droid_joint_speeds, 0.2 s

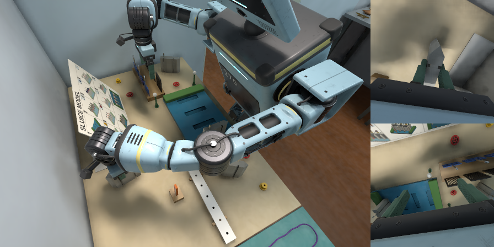R joints 118 59 -75 124 -80 103 -113, 403 -259 236, 1 0 -100, 0 -100 0, 110. L joints 109 6 -89 46 85 -85 -131, 648 82 81, 1 -1 -100, 15 -99 1, 26. Torso joints 418. Base. Camera 568 443 757, -28 -54 -79, -90 44 1

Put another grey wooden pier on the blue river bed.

[0.00, 0.00, 0.00, 0.01, 0.00, 0.00, 0.00, 0.00, 0.07, 0.03, 0.04, 0.06, 0.01, -0.08, 0.03, 1.00, 0.000, 0.000, 0.000, 0.00]
